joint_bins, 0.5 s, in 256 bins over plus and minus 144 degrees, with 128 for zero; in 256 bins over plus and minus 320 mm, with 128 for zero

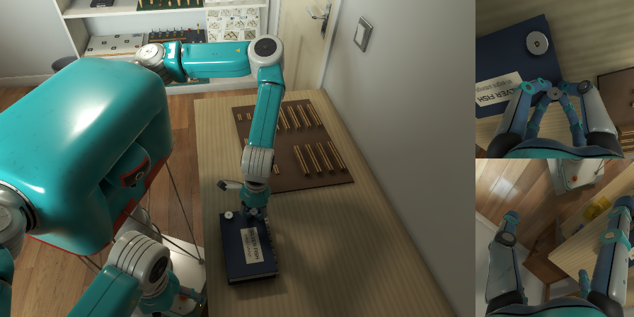R joints 67 69 -53 137 93 -96 54, 321 -241 900, -1 -2 -100, 88 48 -2, 126, tips 0 -72 123, 95 0 110, 0 72 123, -95 0 110. L joints 97 38 -96 104 95 -67 51, 415 83 819, -1 0 -100, -84 54 0, 18, tips 0 15 122, 15 0 123, 0 -16 123, -16 0 123. Torso joints 365. Base. Camera 526 -369 1549, -22 64 -74, 94 33 0

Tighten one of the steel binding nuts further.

128 128 128 128 128 128 128 255 128 128 128 128 128 128 128 128 128 128 128 128 128 128 128 128 128 128 116 7 128 128 128 128 128 128 128 128 128 128 128 128 128 128 128 128
